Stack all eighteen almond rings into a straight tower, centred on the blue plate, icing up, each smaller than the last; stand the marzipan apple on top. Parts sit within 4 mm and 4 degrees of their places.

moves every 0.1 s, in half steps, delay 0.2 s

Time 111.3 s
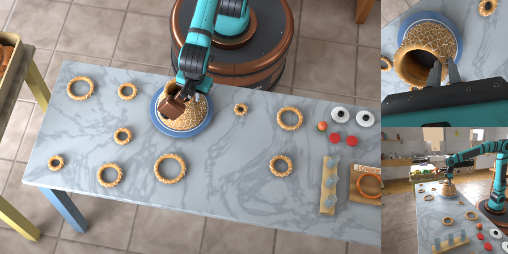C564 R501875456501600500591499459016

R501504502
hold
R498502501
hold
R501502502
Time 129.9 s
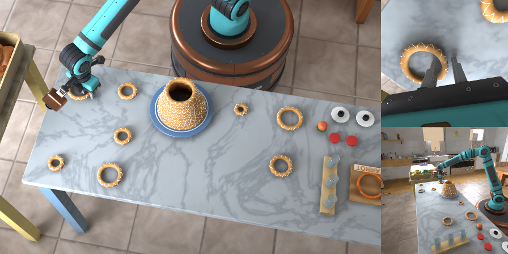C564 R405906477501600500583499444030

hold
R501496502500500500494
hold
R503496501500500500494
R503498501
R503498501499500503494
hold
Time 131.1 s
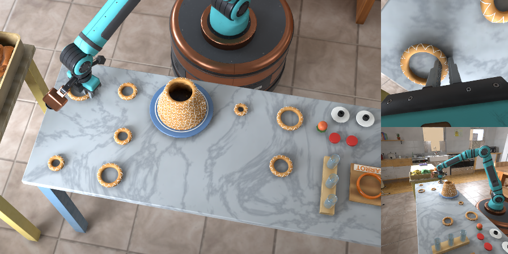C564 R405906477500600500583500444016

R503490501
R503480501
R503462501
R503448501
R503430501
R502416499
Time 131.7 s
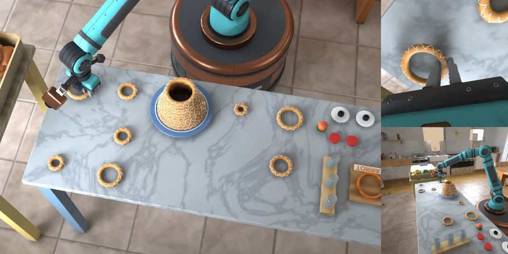C564 R405901477500600500583500444016

R501402502500498500500
R499390503500496500500
R503382505500494500500
R511380502500494500500
R537394495500494500500
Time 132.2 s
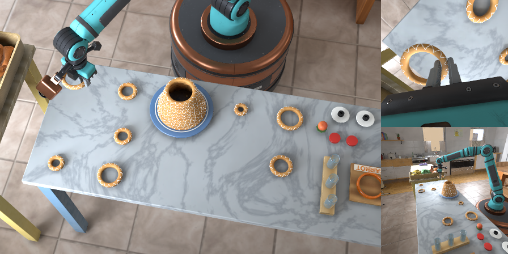C564 R405880478500600500584500446016

R564414485502494499500
R593446479502492499500
R610472477500492500500
R618490476500492500500
R621494474500494500500
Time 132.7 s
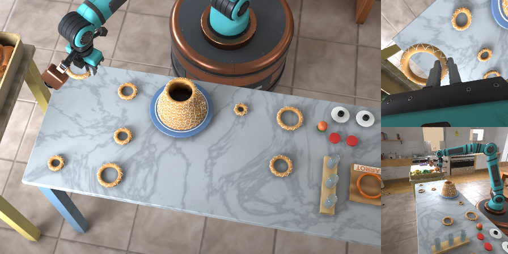C564 R419863474500600500587500450016

R622496473499494498500
R621496475499494498500
R619496477499494498500
R619498476500494500500
R616504477500494500500
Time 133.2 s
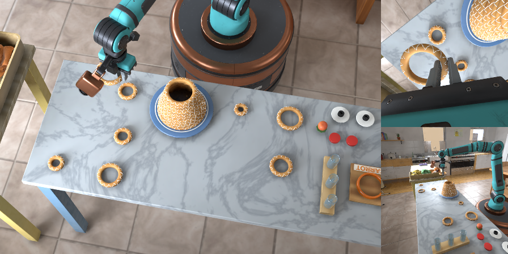C564 R448863468500600500589500455016

R615502479500494500500
R617500479499494498500
R618496477499492498500
R618496474
R614498475499494498500
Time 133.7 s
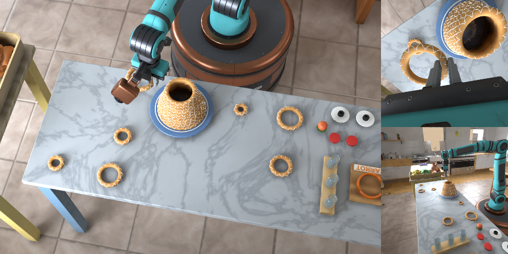C564 R472863463500600500591500459016

R606496478
R596498481
R578502485500498500500
R562510487
R538514493
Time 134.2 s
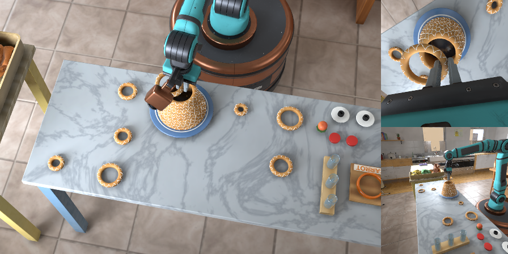C564 R496864458500600500593500462016

R521516498
R506514500
R501512502
R499508503
R499504503
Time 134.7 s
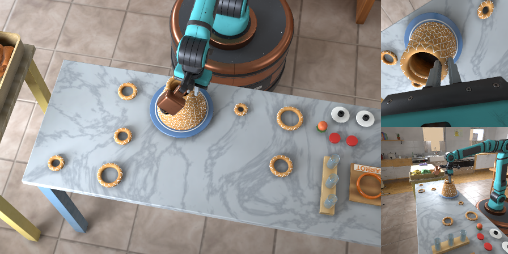C564 R500867457500600500593500462016

hold
R501498502
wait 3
R499498503
hold
R497498503
R499498503
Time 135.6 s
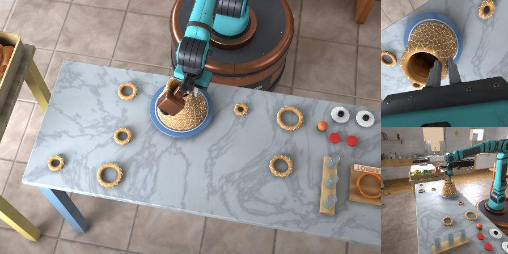C564 R500868457500600500593500462016

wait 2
R501498502
R501502502
R501504502
R501508502
R503506501
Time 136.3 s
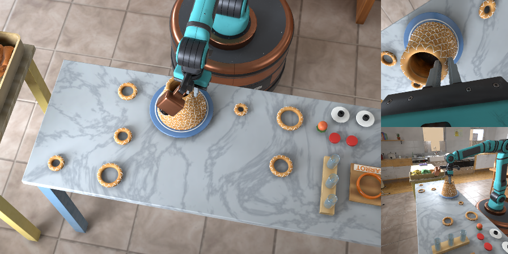C564 R499869457500600500593500462016

R503506501
hold
R498502501
hold
R499500503
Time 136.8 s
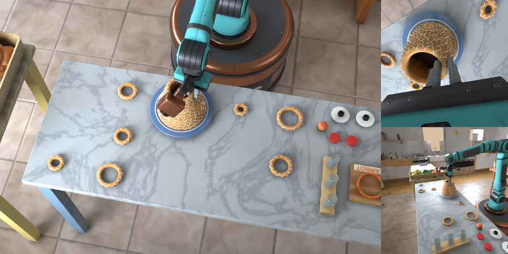C564 R500870457500600500593500462016

R501498502
hold
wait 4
R501498502500500500515
R499498503500500500514
hold
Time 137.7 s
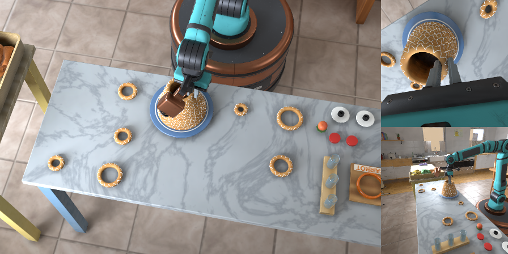C564 R500871457500600500593500462027

hold
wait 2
R501490502498500501540
R501480502498500501540
R503462501500500500540
R505450502500500500540
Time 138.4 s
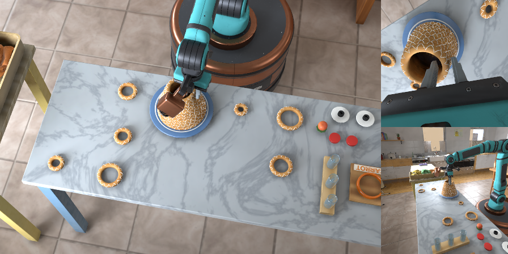C564 R499870457500600500593500462047

R526446500500500500534
R549452499
R585468496
R607486493500498500500
R622496491500494500500
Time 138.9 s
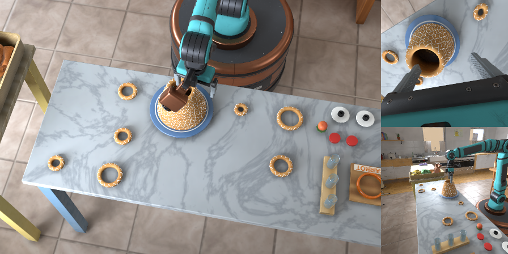C564 R505860457500600500593500462110

R624498492499492498500
R624500494499492498500
R622500494499494498500
R621500494499494498500
R619500494499494498500
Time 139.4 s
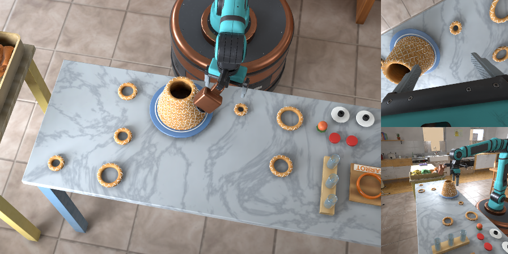C564 R532860455500600500594500466110

R619500495501492497500
R619498496501492497500
R621500499499492498500
R619504499499494498500
R618514499500494500500
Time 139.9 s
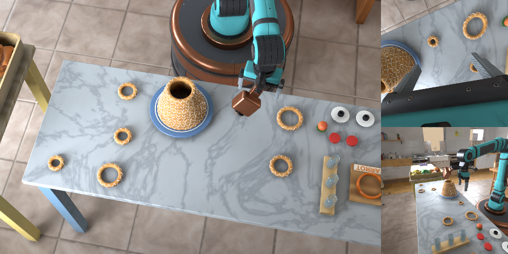C564 R561860453500600500596500472110

R611530496500494500500
R592558496499492498500
R565582497499492498500
R534604498500494498500
R514612499500494498500
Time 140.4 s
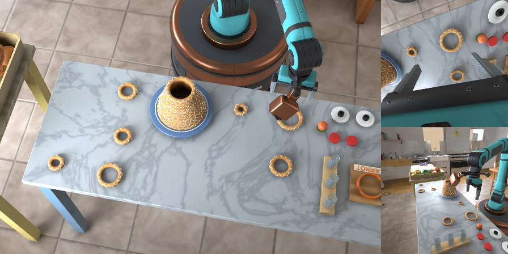C564 R583867452500600500597500477110

R502606500500496498500
R496594501
R498576500
R498560500
R498542502
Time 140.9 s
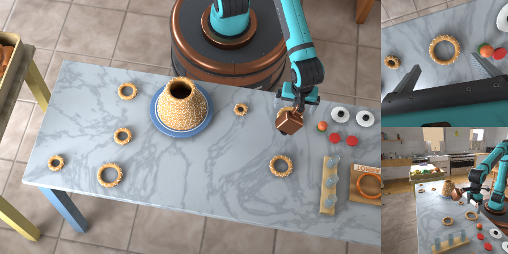C564 R586891451500600500598500480110

R498530502
hold
R498506502
hold
hold
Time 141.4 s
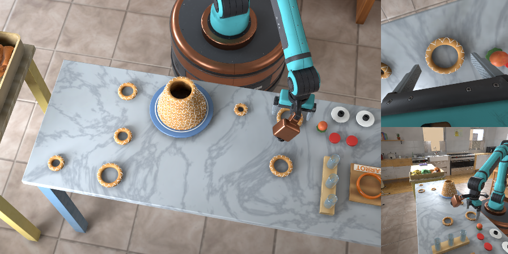C564 R586900451500600500598500480110

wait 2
R500500502
R501506504
R501510504
R500512502
R500510502
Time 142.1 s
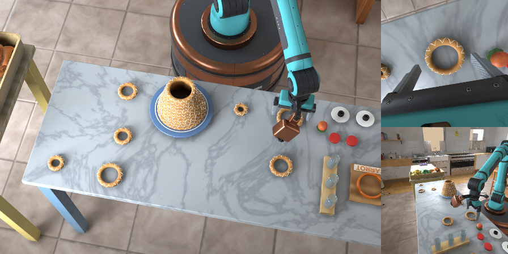C564 R586901451500600500598500480110

R500510502
R500510502
R500510502
R498512502
R498510502
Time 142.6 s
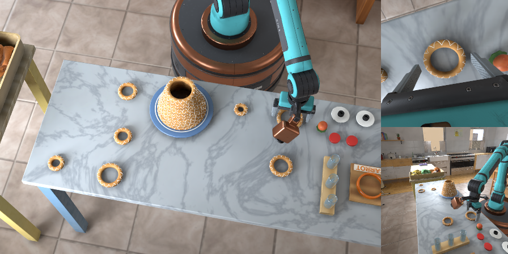C564 R586904451500600500598500480110

hold
hold
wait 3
R498498502500500500497
hold
hold
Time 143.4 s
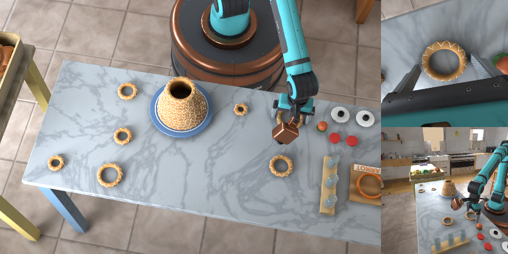C564 R586906451500600500598500480110

R500496502500500500497
hold
R500496502500500500497
R498498502
R498498502500500500497
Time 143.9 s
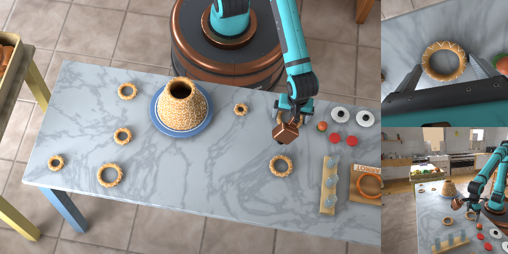C564 R587906451500600500598500480101

hold
R498496502500500500497
hold
R498496502498500500497
hold
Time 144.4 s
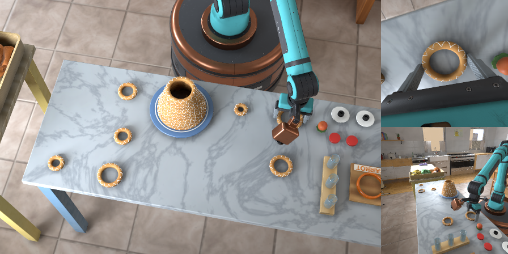C564 R586906451500600500598500480095

R500498502500500500497
hold
R500498500500500500497
hold
hold
